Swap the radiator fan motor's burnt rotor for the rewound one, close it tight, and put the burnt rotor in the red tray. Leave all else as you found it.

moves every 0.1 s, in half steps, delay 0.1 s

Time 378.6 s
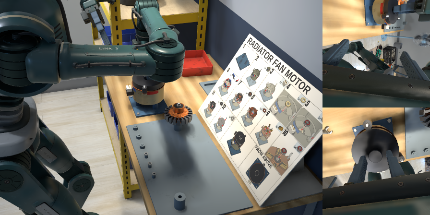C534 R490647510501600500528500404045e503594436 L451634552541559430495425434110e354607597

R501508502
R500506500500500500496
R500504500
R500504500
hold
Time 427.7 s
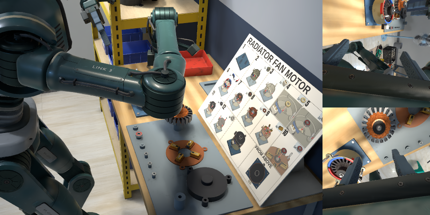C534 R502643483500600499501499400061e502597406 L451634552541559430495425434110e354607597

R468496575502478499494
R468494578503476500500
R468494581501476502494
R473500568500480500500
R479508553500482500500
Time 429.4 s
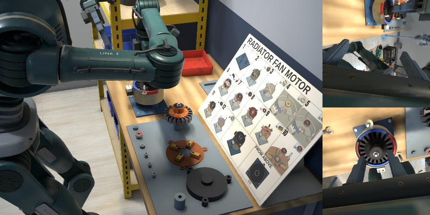C534 R490647510500600500528500404046e503598437 L451634552541559430495425434110e354608597

R498512501
R498512501
R500512500
R499512498
R499512498
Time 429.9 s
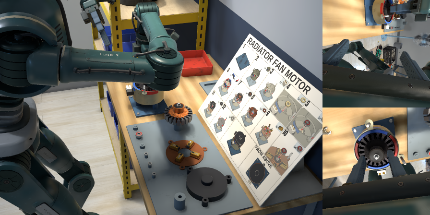C534 R490650510500600500528500404046e502600437 L451634552541559430495425434110e354608597

R500512500
R501512502
R500512500
R500510500
R502508499
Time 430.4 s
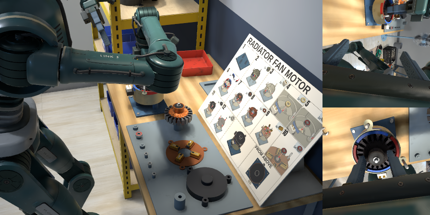C534 R490653510500600500528500404046e502601436 L451634552541559430495425434110e354608597

hold
R500504500
hold
hold
hold
R500500500500500500471
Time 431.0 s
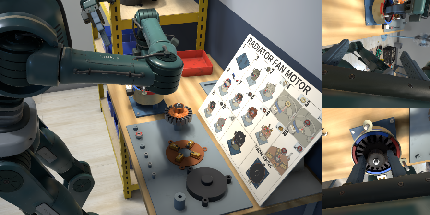C534 R490654510500600500527500404046e502602436 L451634552541559430495425434110e354608597

hold
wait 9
R500498500
R500496500
R501494502
R501492502
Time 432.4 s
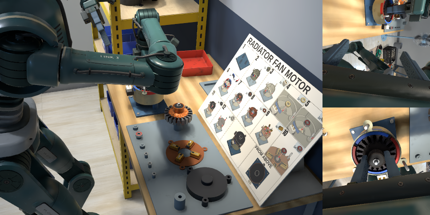C534 R490654510500600500527500404034e502602436 L451634552541559430495425434110e354608597

R500492500
R500492500
hold
R498494501
R498492501
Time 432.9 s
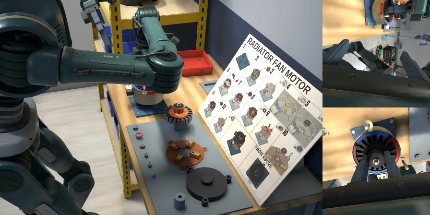C534 R490653510500600500527500404034e502602436 L451634552541559430495425434110e354608597

hold
R500490500
R500490500
R500490500
R500492500
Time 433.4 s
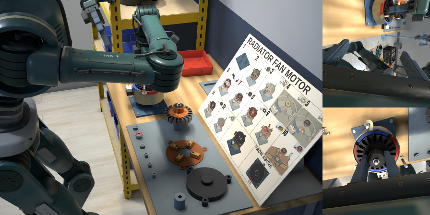C534 R490652510500600500528500404034e502601437 L451634552541559430495425434110e354608597

hold
hold
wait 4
R498494501
R498490501
R498488501
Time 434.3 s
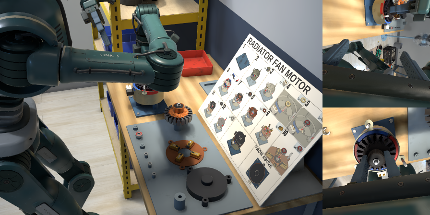C534 R490651510500600500527500404034e502600437 L451634552541559430495425434110e354608597

R500488500
R500490500
R500490500
R500490500
R500490500
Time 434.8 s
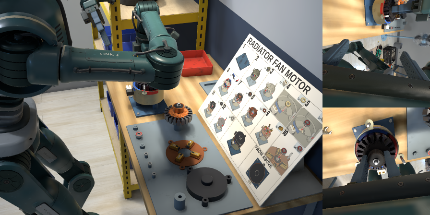C534 R490649510500600500528500404034e502599437 L451634552541559430495425434110e354608597

R500490500
R500488500
R500488500
R498488501
R497488500
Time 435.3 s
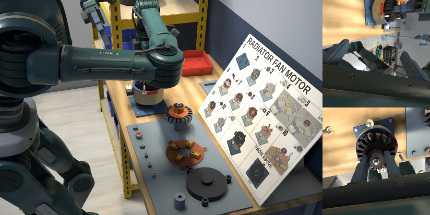C534 R490646510500600500527500404034e502598437 L451634552541559430495425434110e354608597

R497488500
R500488500
R500490500
hold
R500496500
